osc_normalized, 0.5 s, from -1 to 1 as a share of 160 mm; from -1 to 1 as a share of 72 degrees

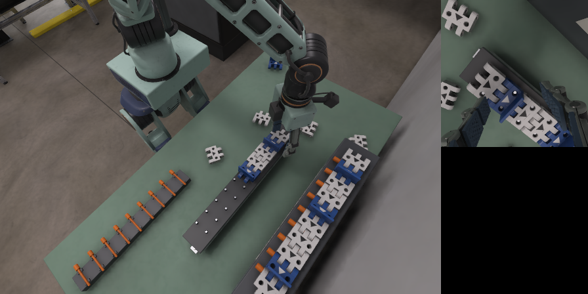R 478 59 125, 0 0 -100, 84 -55 0, 76. Base. Camera 598 -273 708, -36 30 -88, 74 66 -8

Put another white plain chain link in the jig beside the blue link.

[0.089, 0.694, -0.109, 0.004, 0.000, -0.524, -0.10, 0.000, 0.000, 0.000]
